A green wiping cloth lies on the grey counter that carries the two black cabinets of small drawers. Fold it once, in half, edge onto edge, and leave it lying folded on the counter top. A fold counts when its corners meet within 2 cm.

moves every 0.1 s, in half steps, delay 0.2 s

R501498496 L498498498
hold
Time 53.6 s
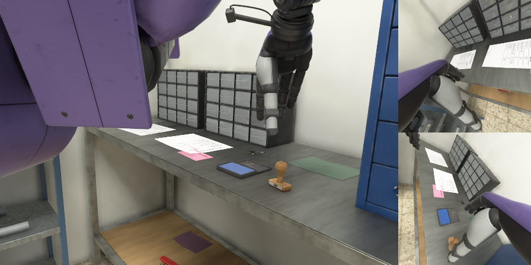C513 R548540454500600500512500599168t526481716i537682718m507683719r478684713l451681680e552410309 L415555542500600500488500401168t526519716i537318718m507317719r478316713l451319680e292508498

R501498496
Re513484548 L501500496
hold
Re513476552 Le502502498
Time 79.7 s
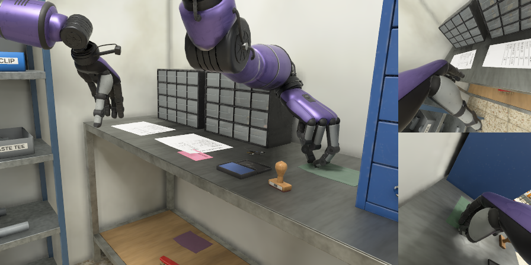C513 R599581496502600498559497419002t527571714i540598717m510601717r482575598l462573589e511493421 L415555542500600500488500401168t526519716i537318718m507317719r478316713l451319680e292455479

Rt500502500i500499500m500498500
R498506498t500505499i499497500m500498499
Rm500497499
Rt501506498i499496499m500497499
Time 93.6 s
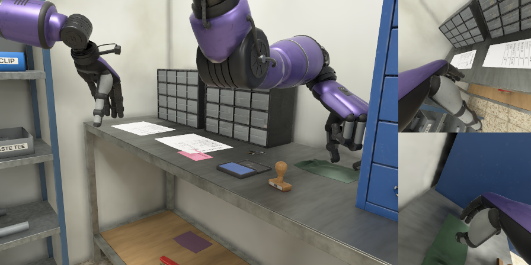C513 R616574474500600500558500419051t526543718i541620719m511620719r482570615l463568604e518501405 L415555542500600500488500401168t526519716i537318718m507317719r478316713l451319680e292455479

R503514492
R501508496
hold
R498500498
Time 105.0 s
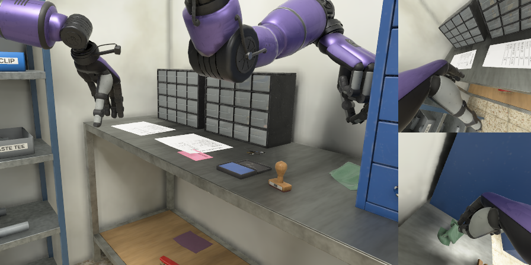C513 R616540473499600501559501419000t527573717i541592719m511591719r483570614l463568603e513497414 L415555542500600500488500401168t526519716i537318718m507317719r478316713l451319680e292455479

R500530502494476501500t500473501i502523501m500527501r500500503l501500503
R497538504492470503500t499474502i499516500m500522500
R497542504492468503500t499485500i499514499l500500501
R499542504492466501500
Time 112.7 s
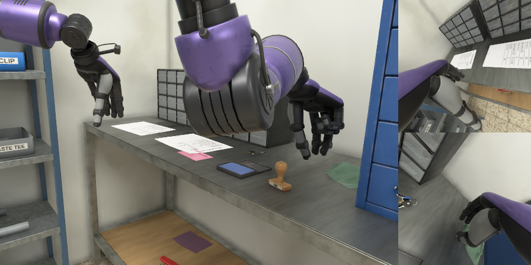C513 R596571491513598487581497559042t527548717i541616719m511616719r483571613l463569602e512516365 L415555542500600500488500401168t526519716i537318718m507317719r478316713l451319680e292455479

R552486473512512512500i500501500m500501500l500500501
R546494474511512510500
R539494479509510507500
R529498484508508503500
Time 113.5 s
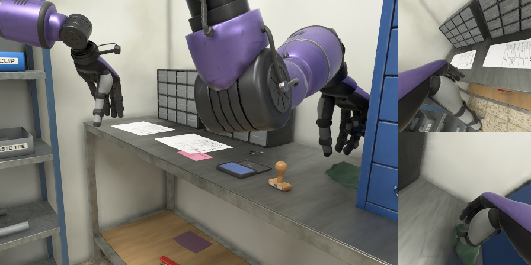C513 R611568485499600500588500548046t526546717i541618719m511618719r483571616l463569604e517515363 L415555542500600500488500401168t526519716i537318718m507317719r478316713l451319680e292455480

hold
R501504494t500504500i500496500m500496500
R505512493500498498500i500498500m500498500r500500499l501500499
R507522491t500501500i500498500m500498500r499500500l501500500
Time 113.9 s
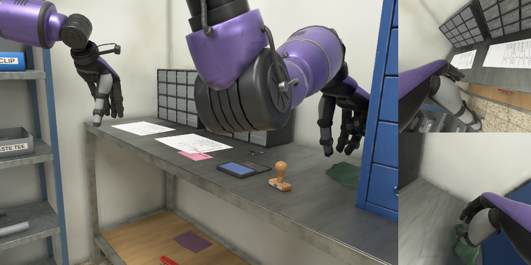C513 R611567485500600500588500547046t526546717i541618719m511618719r483571616l463569604e517515363 L415555542500600500488500401168t526519716i537318718m507317719r478316713l451319680e292455479

R509526491500496500500t500503499i500498499m500498499r500500499l500500499
R507528493500496500500t500510498i499494499m500494498r500501495l500501496
R505528495502496498500t499500500i500500501m501500500r500500501l501500500
R501526494t500503500i500499500m500499500r500500499l501500499
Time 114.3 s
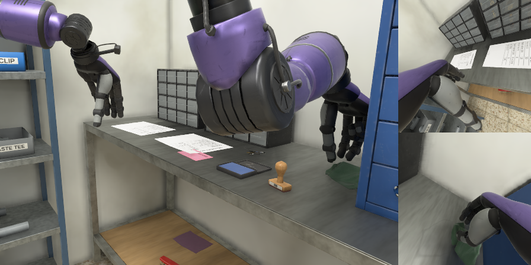C513 R614573483500600499587500550034t527553716i541613718m511613718r483571613l463569602e518515361 L415555542500600500488500401168t526519716i537318718m507317719r478316713l451319680e292455479

R499520496503498496500t500495502i501502501m500502502r500500503l500499502
R498514498t500497501m500501501l500500502
R498512498500498498500
hold
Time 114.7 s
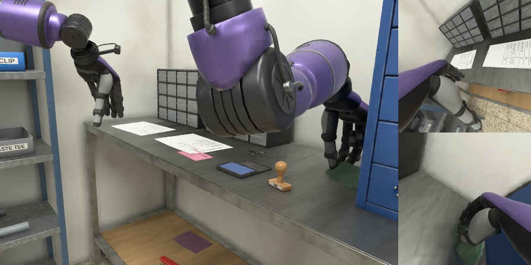C513 R614578483501600500586499551036t526551718i542614720m511614719r483571615l463568604e518515359 L415555542500600500488500401168t526519716i537318718m507317719r478316713l451319680e292455480

hold
hold
R499498496
hold
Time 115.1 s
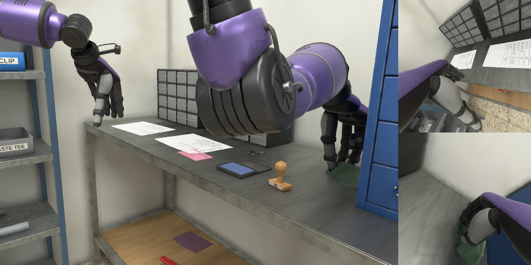C513 R614579483502600500585499552038t526550718i542614720m511614719r483571616l463569605e518515359 L415555542500600500488500401168t526519716i537318718m507317719r478316713l451319680e292455479

hold
R500500498
hold
R498500498
R498502498
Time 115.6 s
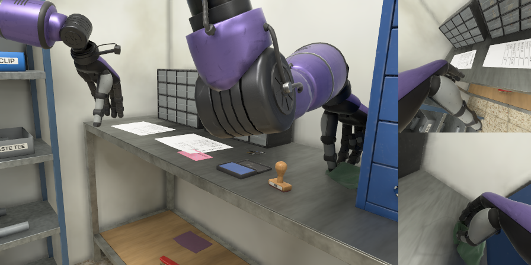C513 R614579483502600500585499552038t526550718i542614720m511614719r483571616l463569605e518515359 L415555542500600500488500401168t526519716i537318718m507317719r478316713l451319680e292455479

hold
R500502498
R500502498t500502500i499497500m500499500l500500499
Rt501506499i499495499m500497499r500500496l501500496
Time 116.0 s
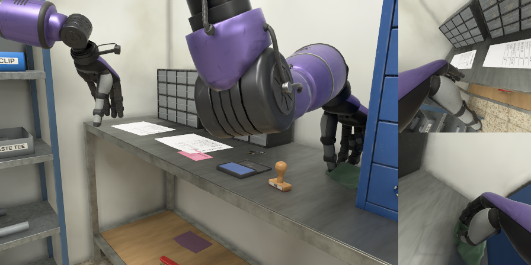C513 R614580483502600500585499552038t526550717i542614720m511614719r483571616l463569605e518515359 L415555542500600500488500401168t526519716i537318718m507317719r478316713l451319680e292455479

Rt501510498i499494498m500495498r500500495l501501495
Rt501514497i499493498m499493498r500500495l501501496
Rt500509498i500496499m500496499r500500495l501501496
R498500498i500497500m500497500r500501495l501501496
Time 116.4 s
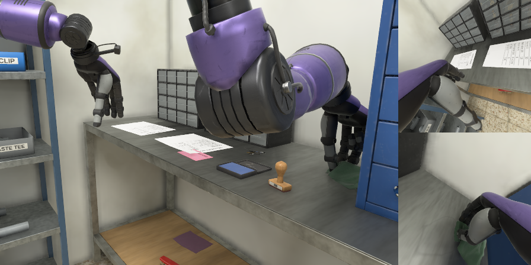C513 R614580483502600500585499552025t527558716i541608718m511610718r483571611l463569600e518515359 L415555542500600500488500401168t526519716i537318718m507317719r478316713l451319680e292455479

R500502498t500500501r500501495l501501496
Rt500497501r499501495l500501496
Rt500496502i500501501m500500501r499501495l500501496
R499502496r499501496l500501496
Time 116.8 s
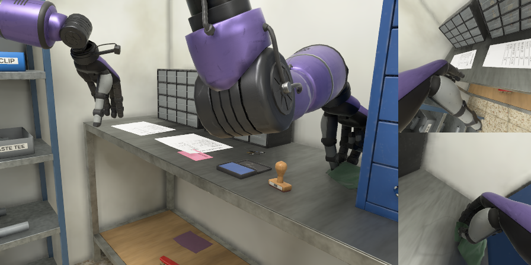C513 R614580483502600500585499552014t527564715i541604718m511606718r483571604l463571594e518515359 L415555542500600500488500401168t526519716i537318718m507317719r478316713l451319680e292455479

Rt499496502m500501501r500501499l500500499
Rt499495501i501501500r500499503l502498504
Rt499494502m500500501r500498515l501497513
Rt499494502r500499513
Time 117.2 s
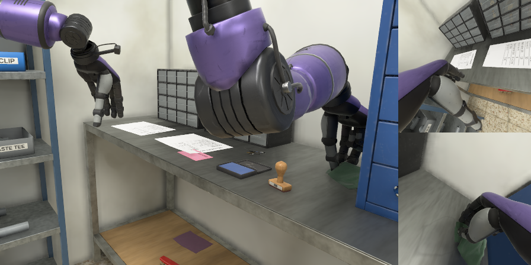C513 R614580483502600500585499552017t527562716i541605719m511606719r483572602l462571593e518515359 L415555542500600500488500401168t526519716i537318718m507317719r478316713l451319680e292455479

Rt500498501m500499500l500499507
Rt500505498i499497499m500496498r500501498l500500498
Rt501511497i499494499m500494497r500500495l501501495
Rr500500495
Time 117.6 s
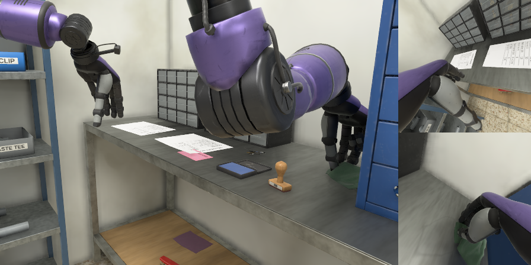C513 R614580483501600500585499552017t527562717i541605719m511605719r483571614l463569603e518515359 L415555542500600500488500401168t526519716i537318718m507317719r478316713l451319680e292455479

R500502498t501512496i499494498m500495498r500500495l501501496
Rt501510497i499495498m499495498r500501495l501501496
Rt501508498i499495499r500501495l501501496
R498500498t501506498m500497499r500501495l500501496
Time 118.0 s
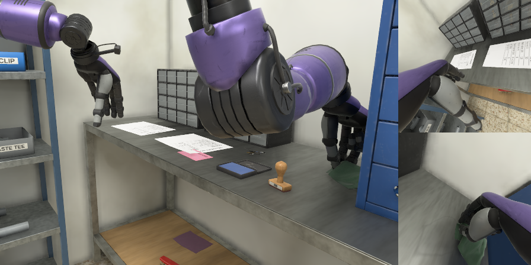C513 R614581483502600500585499552000t528575713i540598717m511598716r483571607l463570597e517515359 L415555542500600500488500401168t526519716i537318718m507317719r478316713l451319680e292455479

R500502498t501507498i500495499m500497500r499501495l500501496
Rt501506498r499501495l500501496
Rr499502496l500501497
Rt500504499l500501497
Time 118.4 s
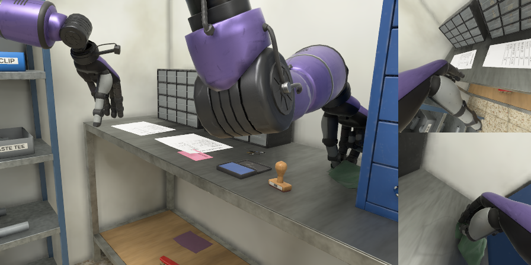C513 R614581483502600500585498552000t528575713i541597717m510596716r483572601l462572591e517515359 L415555542500600500488500401168t526519716i537318718m507317719r478316713l451319680e292455479

Rt500507498i499495499m500497499r500503498
Rt501508498
Rt501509497i499494498m500496499
Rt501510497
Ri499493498m500495498
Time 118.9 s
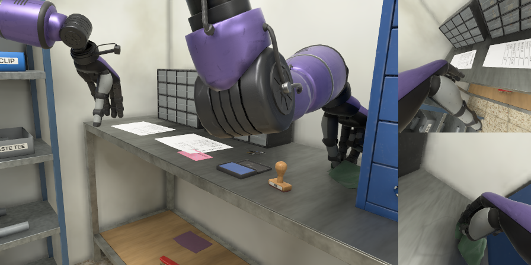C513 R614581483502600500585498552000t528575714i541597718m511595717r483575598l462573589e517515359 L415555542500600500488500401168t526519716i537318718m507317719r478316713l451319680e292455479

hold
Rt501511496
Rm500495498
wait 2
R498498498i499493498
hold
R498496498
R498494498t501512496m499494498
R498490498
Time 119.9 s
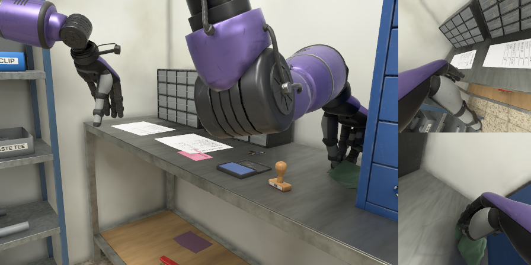C513 R614581483502600500585498552000t528575714i541596718m511595717r483575598l462573589e517515359 L415555542500600500488500401168t526519716i537318718m507317719r478316713l451319680e292455479

R500486498i498492498
R500482498
R501480496i498492497
R499480496t501513496m500494498
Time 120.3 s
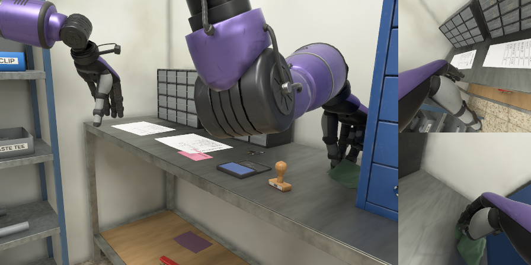C513 R614579483502600500585498552000t528575714i541596718m510594717r483575598l462573589e517515359 L415555542500600500488500401168t526519716i537318718m507317719r478316713l451319680e292455479

R500478498
R500470500500500502500m500494497
R500458498t501514495i498491497m500493497
R500448498
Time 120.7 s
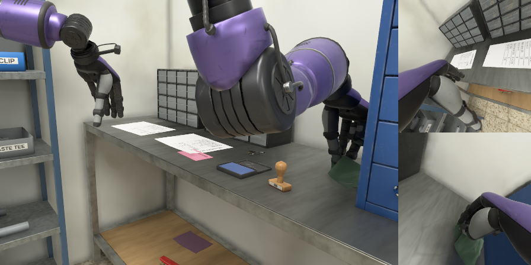C513 R614574483502600500585498552000t528575715i541596719m510595718r483575598l462573589e518515359 L415555542500600500488500401168t526519716i537318718m507317719r478316713l451319680e292455479

R502440500500500502500
R502436502
R503436505
R503436505
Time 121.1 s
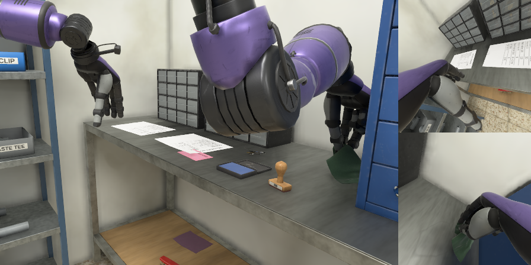C513 R614563483502600501586498552000t528575715i541596719m511595718r483575598l462573589e520514360 L415555542500600500488500401168t526519716i537318718m507317719r478316713l451319680e292455480

R505434505497500504500
R506434503
R505436505
R503446505499498504500
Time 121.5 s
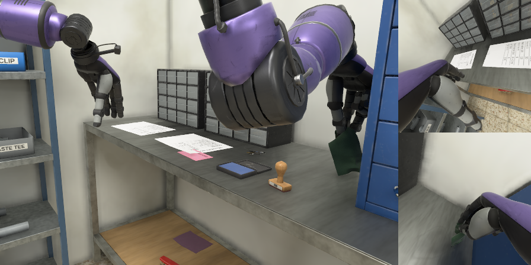C513 R615551484501600500586499552000t528575715i541596719m511595718r483575598l462573589e523512363 L415555542500600500488500401168t526519716i537318718m507317719r478316713l451319680e292455480

R504454503
R504466501
R504474501
R500486500
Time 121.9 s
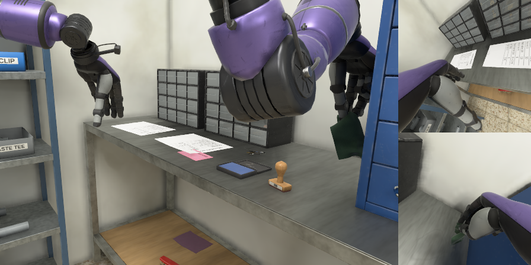C513 R616539485500600500585500552000t528575715i541596719m511595718r483575598l462573589e528510368 L415555542500600500488500401168t526519716i537318718m507317719r478316713l451319680e292455479

hold
hold
hold
R501498496
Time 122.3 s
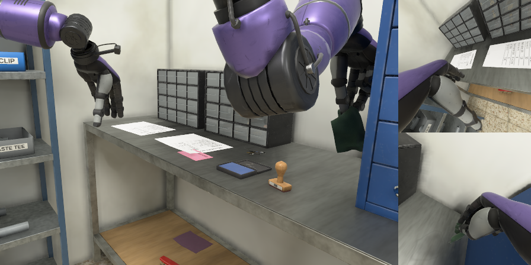C513 R616536485499600500585501552000t528575715i541596719m511595718r483575598l462573589e529509369 L415555542500600500488500401168t526519716i537318718m507317719r478316713l451319680e292455479

hold
hold
hold
R495500493
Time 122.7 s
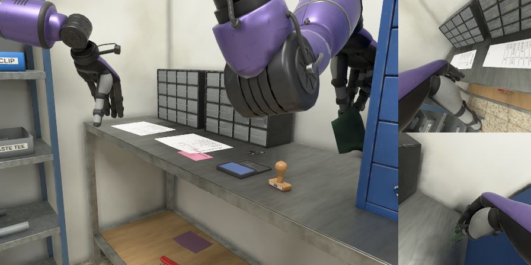C513 R616536485499600500585501552000t528575715i541596719m511595718r483575598l462573589e529509369 L415555542500600500488500401168t526519716i537318718m507317719r478316713l451319680e292455479

R487502490
R478508487
R472512486
R465520493
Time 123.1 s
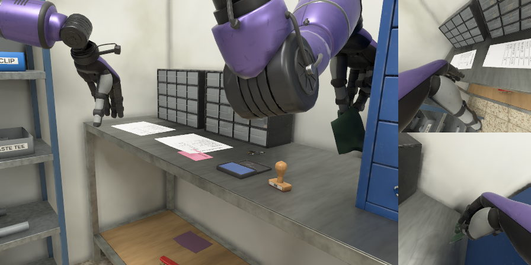C513 R615537485499600500585501552000t528575715i541596719m511595718r483575598l462573589e528509368 L415555542500600500488500401168t526519716i537318718m507317719r478316713l451319680e292455479

R460524500e484506514
R458528508498498500500e486504514
R462532511500496500500
R466534513500494502500
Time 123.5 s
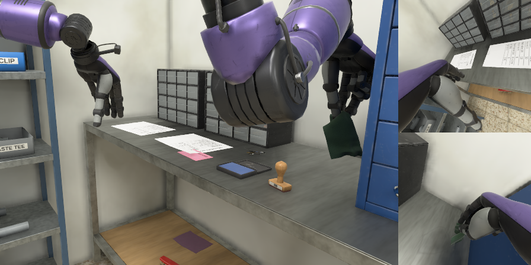C513 R607541484500600500585500552000t528575715i541596719m511595718r483575598l462573589e522513363 L415555542500600500488500401168t526519716i537318718m507317719r478316713l451319680e292455480

R470536514500494502500
R471538516500492500500
R474540514502494500500
R476540513502494500500
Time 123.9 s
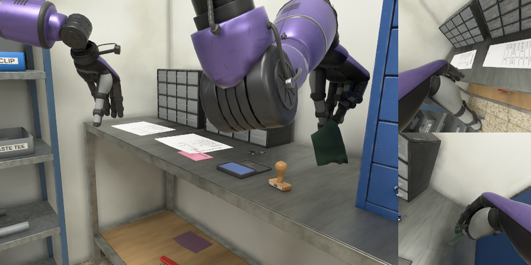C513 R601548487500600500584500555000t528575715i541596719m511595718r483575598l462573589e519514363 L415555542500600500488500401168t526519716i537318718m507317719r478316713l451319680e292455479

R478542511502494500500
R480544511502494498500
R482544510504494499500
R482544510504494499500
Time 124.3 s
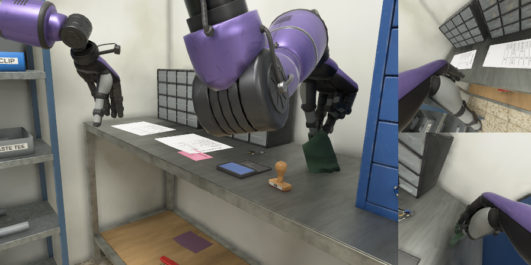C513 R596557490500600499581501559000t528575715i541596719m511595718r483575598l462573589e516515362 L415555542500600500488500401168t526519716i537318718m507317719r478316713l451319680e292455479

R485544508504494501500
R485546506502496500500
R490546503502496498500
R490542503
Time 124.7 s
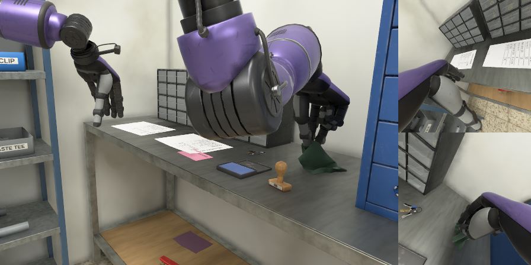C513 R592567493500600500578500563000t528575715i541596719m511595718r483575598l462573589e514516360 L415555542500600500488500401168t526519716i537318718m507317719r478316713l451319680e292455479

R492534501
R494524499
R496516497
hold
